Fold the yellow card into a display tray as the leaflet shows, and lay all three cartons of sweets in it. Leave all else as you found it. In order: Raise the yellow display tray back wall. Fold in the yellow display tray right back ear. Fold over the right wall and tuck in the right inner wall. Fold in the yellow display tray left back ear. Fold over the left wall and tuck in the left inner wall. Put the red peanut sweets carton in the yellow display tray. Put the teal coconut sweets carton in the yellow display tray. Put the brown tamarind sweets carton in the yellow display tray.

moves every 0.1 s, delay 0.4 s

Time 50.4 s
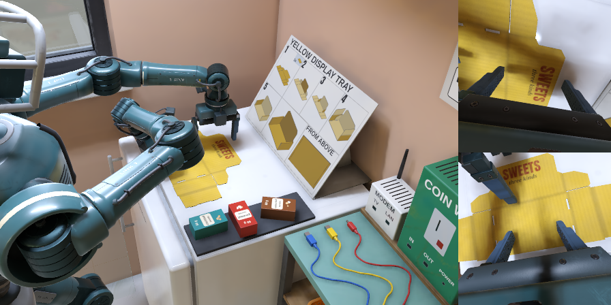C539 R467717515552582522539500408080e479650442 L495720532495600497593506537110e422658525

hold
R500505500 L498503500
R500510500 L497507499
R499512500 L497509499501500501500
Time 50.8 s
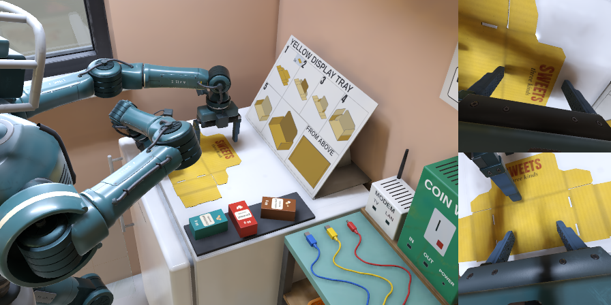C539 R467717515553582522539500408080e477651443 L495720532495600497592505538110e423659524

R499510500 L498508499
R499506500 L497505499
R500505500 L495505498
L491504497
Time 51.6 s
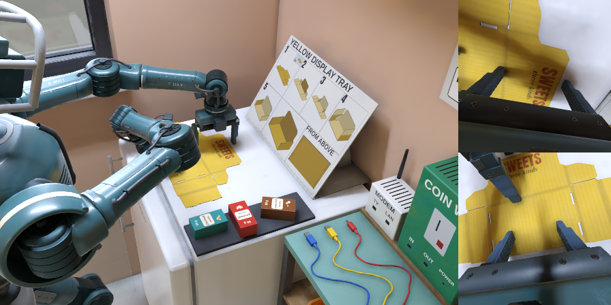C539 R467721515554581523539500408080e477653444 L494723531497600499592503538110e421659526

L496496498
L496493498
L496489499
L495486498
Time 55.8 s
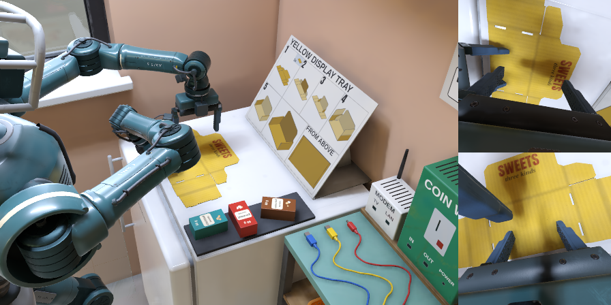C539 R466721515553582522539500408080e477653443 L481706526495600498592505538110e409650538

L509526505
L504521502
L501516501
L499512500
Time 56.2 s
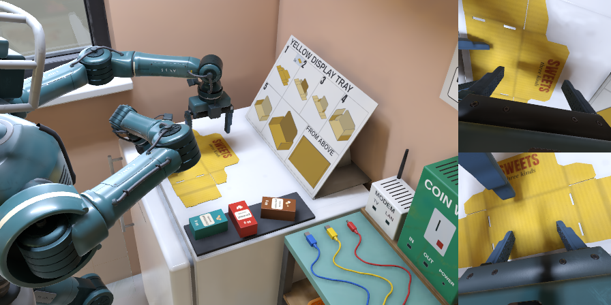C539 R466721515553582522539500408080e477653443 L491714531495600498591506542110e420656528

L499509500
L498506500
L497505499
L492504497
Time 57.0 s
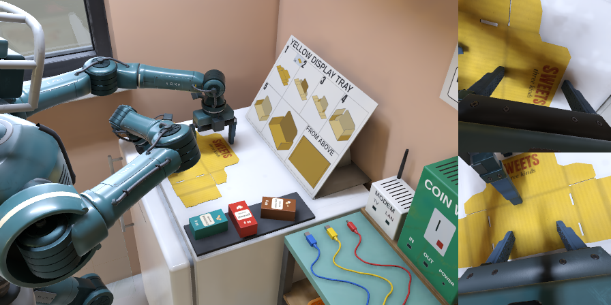C539 R466721515553582522539500408080e477653443 L493723531497600499591503542110e419660528

L496496497
L495493497
L495490497
L494487497
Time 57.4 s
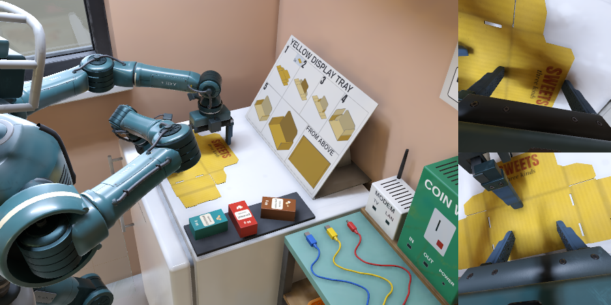C539 R466721515553582522539500408080e477653443 L490723530497600499591503542110e417659531

L493485496
L492485495
L492488496
L501500500
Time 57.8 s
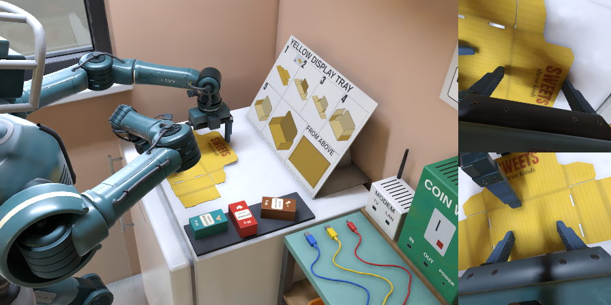C539 R466721515553582522539500408080e477653443 L490719530497600499591503542110e416658532

L510512504
L512521505
L507524503
L501520501
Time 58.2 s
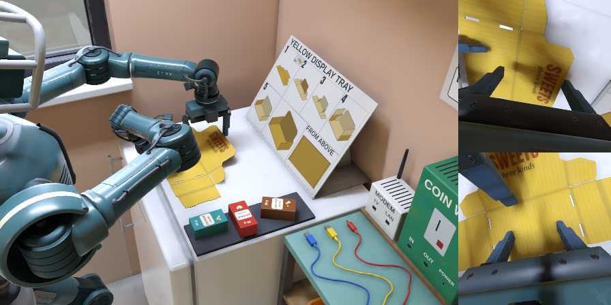C539 R466721515553582522539500408080e477653443 L488713530497600499591503542110e414654534

L498512500
L495505497
L492501496
L492495496
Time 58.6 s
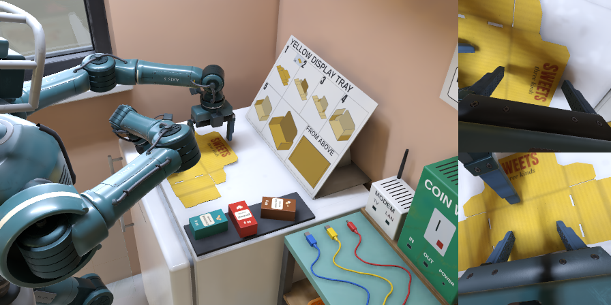C539 R466721515553582522539500408080e477653443 L491720531495600498591505542110e419658529

L494488496
L493483496
L492482495
L490482495
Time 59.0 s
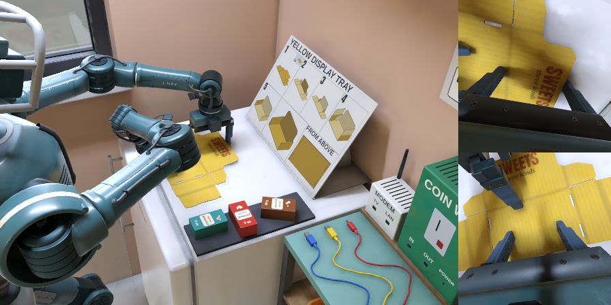C539 R466721515553582522539500408080e477653443 L490722530496600498591504542110e417659531

L489483495
L487485494
L486487494
L484489492
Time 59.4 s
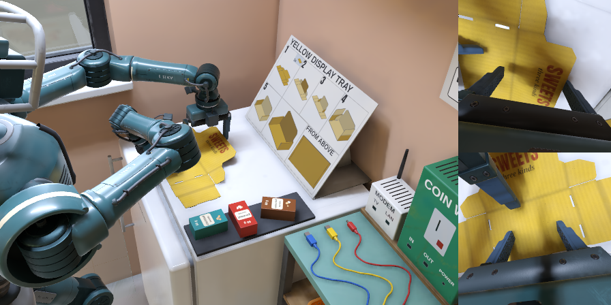C539 R466721515553582522539500408080e477653443 L488716529497600499591504542110e415656533

L482491491
L487496494
L495499498
hold
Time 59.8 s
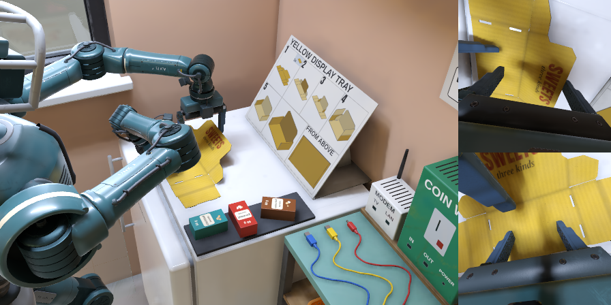C539 R466721515553582522539500408080e477653443 L484708528497600499591503542110e411652537

hold
L499501502500500500460
L498501503500499500460
L497501504500499500460
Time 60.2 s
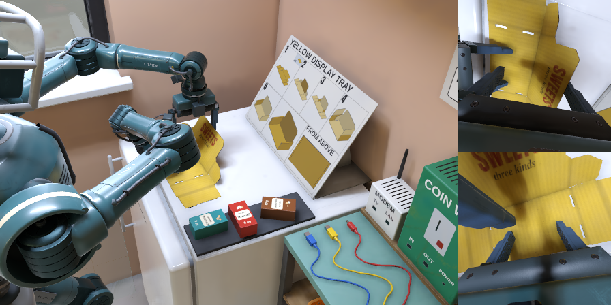C539 R466721515553582522539500408080e477653443 L479706525496600498591504542110e407651539

L497500504500500500460
L497501505500500499460
L497503505501499500460
L497503505500499500460
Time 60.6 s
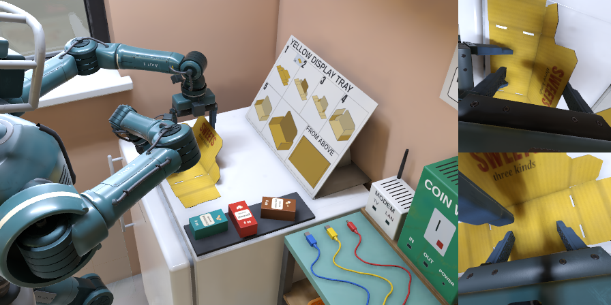C539 R466721515553582522539500408080e477653443 L479706526496600498591504542098e407651539

L498501503500500500460
L498500504500500499460
L497500503501499499460
L497500504501499499465
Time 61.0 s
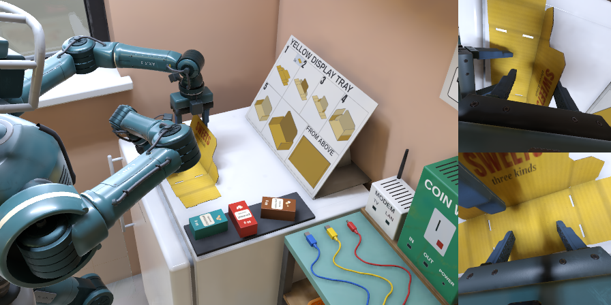C539 R466721515553582522539500408080e477653443 L478706527497600499590503543062e405651541

L497500504
L497501505500500499500
L498501504
L498501503
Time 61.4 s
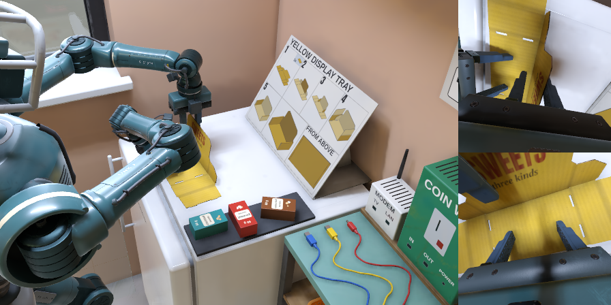C539 R466721515553582522539500408080e477653443 L477706528498600499590502543026e403650542

L499501503500500500500
L499503502
L499505502
L499506502
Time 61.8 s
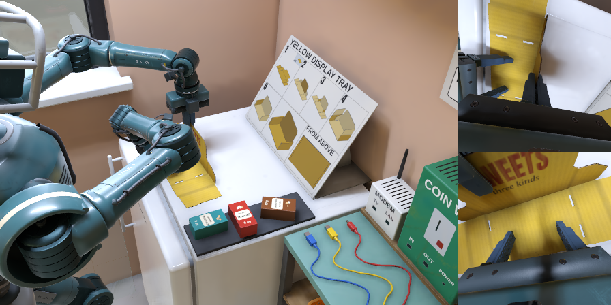C539 R466721515553582523539500408080e477653443 L476706530500600500590500544001e401650543

hold
hold
R505488494500500500460
R511473487500500502460
R520470476503498507460
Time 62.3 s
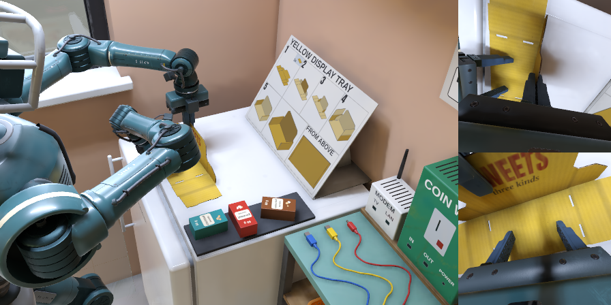C539 R466721515553581523539500408080e477653443 L476706530500600500590500544001e401650543

R527479467505497513460
R532485462506496516460
R533487464507496517460
R536489474507496517460
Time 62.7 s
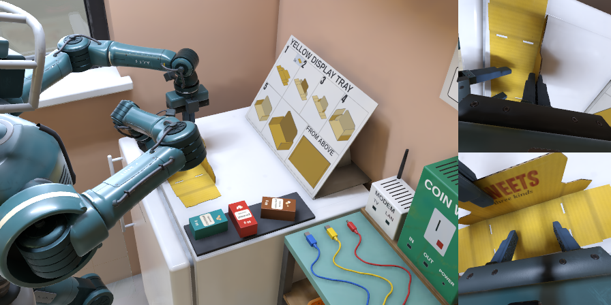C539 R469714512552582523539502408063e480649441 L476706530500600500590500544001e401650543

R540492487507496516500
R542499502507495516500
R539509512506496515500
R526524515504497510500
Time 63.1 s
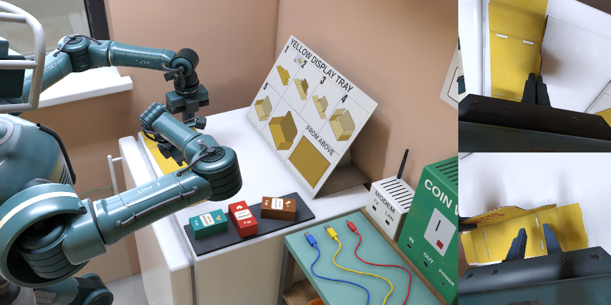C539 R482707497531589534542520411027e498646416 L476706530500600500590500544001e401651543

R510535511
R491528499
R478513490
R471502490
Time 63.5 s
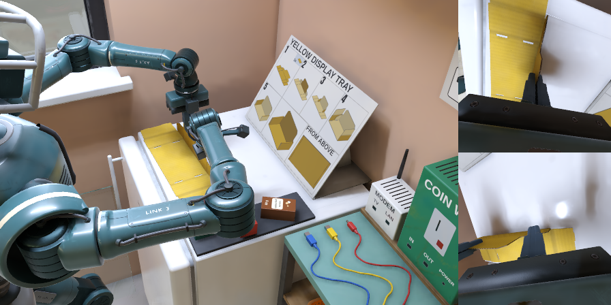C539 R498708498509589544541537416000e504652399 L476706530500600500590500544001e401651543

R470501496
R473500506
R479500514
R487500521
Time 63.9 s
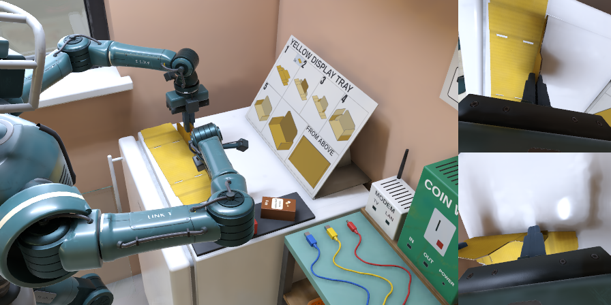C539 R494717497507589545541538417000e504658399 L476706530500600500590500544001e401650543

R495501524
R501501521
R505500515
R505500507
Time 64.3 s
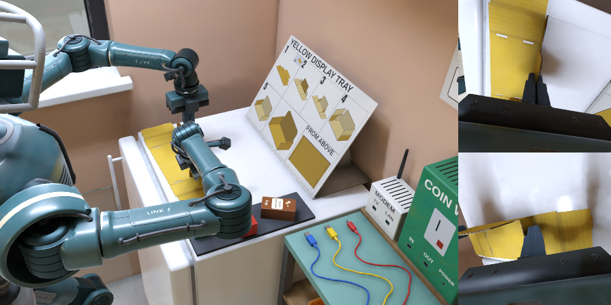C539 R484717500508589544541538417000e503658403 L476706530500600500590500543001e401651543

R502500501
R497501489
R493501477499500500500
R498502467493500501500
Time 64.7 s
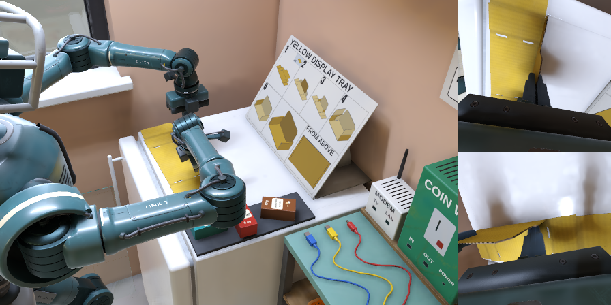C539 R484717507507589544541538417000e501658411 L476706530500600500590500544001e401650543

R505503464488499502500
R509503463484498502500
R509503462483498502500
R509503462483498503500
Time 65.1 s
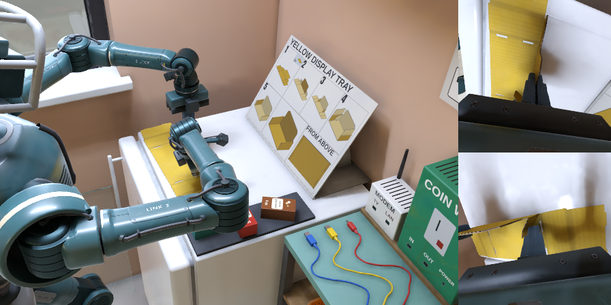C539 R482717501507590543541537417000e502658407 L476706530500600500590500544001e401650543

R510503461484498503500
R511504461484498502500
R509504464485499502500
R506503477490499501500
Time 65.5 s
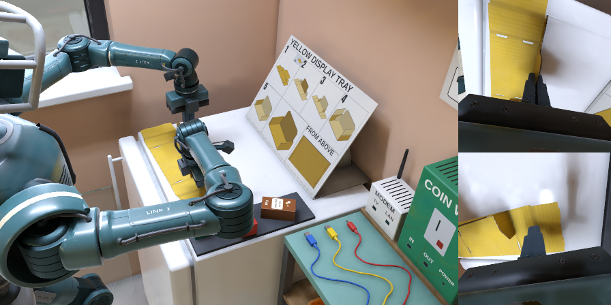C539 R486719485504597523542519412000e504655401 L476706530500600500590500544001e401651543

hold
R501500500499500500500
R500500501
R500500503
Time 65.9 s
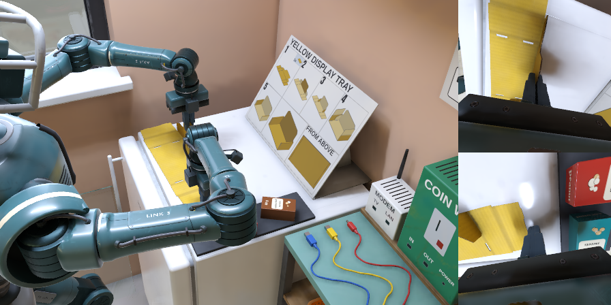C539 R489720470500600502544502410000e505654396 L476706530500600500590500544001e401651543

R499500514506501499500
R497499526512501499500e499499504
R496498531515501498500e500501502
R496497532516501498500e500505502
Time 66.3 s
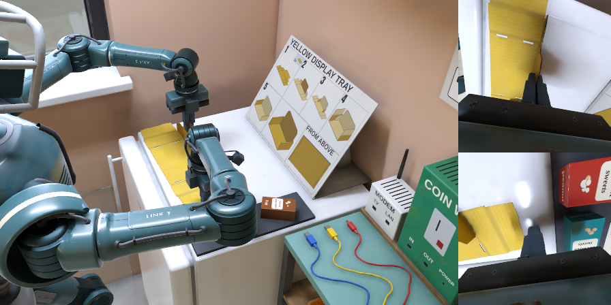C539 R490720469500600501544501410000e505653396 L476706530500600500590500544001e401650543

R495498533516502498500e500506502
R495500532516502498500e500508504
R496497533516502498500e499506506
R495497533515501498500
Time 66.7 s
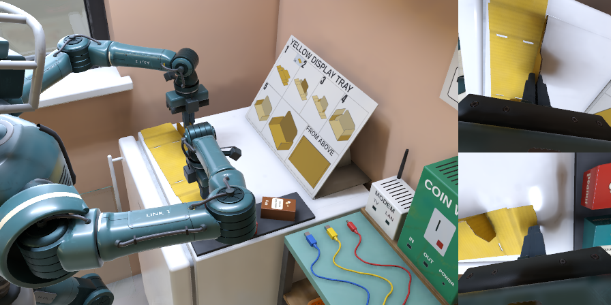C539 R489719479503599517543514411000e505654397 L476706530500600500590500544001e401651543

R490499532510501499500
R486500531
R489500530
R495500528
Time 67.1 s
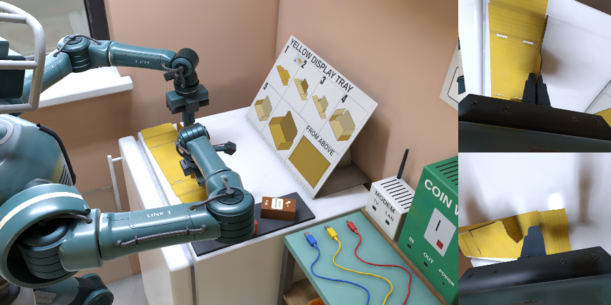C539 R487718492506592539542533415000e505656399 L476706530500600500590500544001e401651543

R502500521
R506500513
R506500506
R502500501
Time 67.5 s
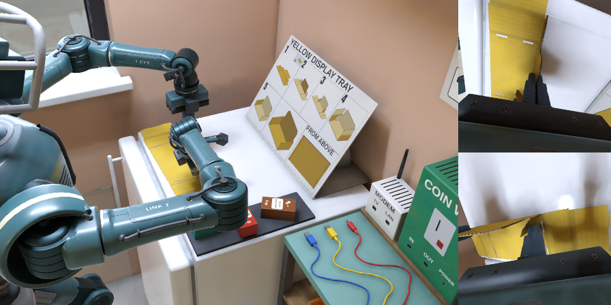C539 R482718505507590544541537417000e502658408 L476706530500600500590500544001e401651543

R496500489
R491500476499500499500
R496501467494499500500
R504502464488498502500
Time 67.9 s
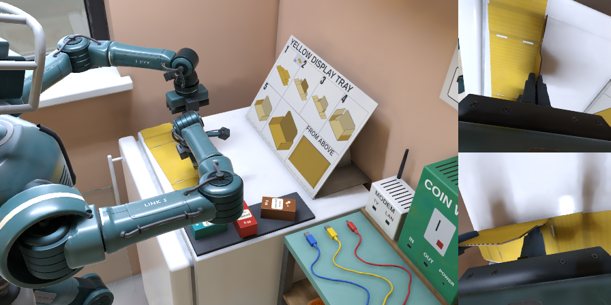C539 R483718509507590544541537417000e500659413 L476706530500600500590500544001e401651543

R510504463484498503500
R511504461483498502500
R511504460483499502500
R510504460484499502500
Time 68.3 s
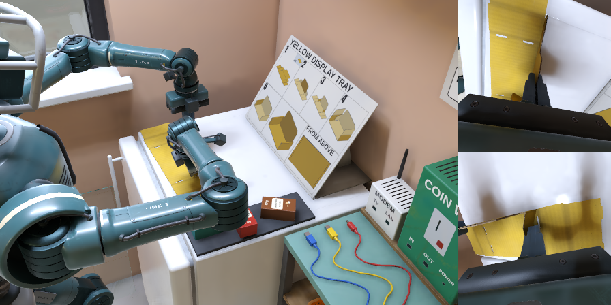C539 R482718499507592539542533416000e502657408 L476706530500600500590500544001e401651543

R510505460484498502500
R509504463484498502500
R506502477490499502500
R502500491
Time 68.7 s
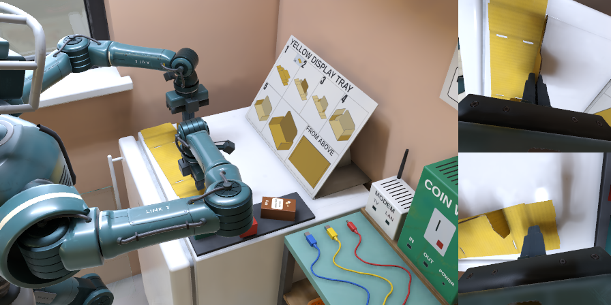C539 R486719483503598517543515411000e504655402 L476706530500600500590500544001e401651543

R500500499499500500500
hold
R501501502
R502505502 L499504501498500500500
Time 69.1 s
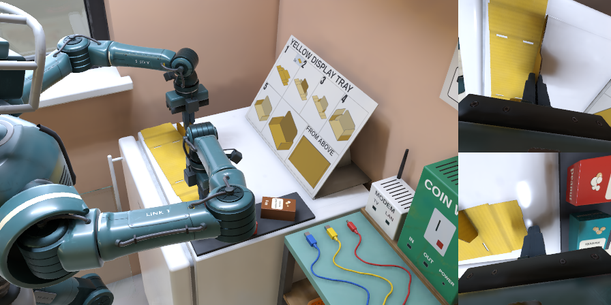C539 R489720471500600501545501411000e505654398 L476706530500600500590500544001e401651543

R503509503500499500500 L498502502497500499500
R502510504 L498501502497500499500
R500507505 L499501501
R496504508
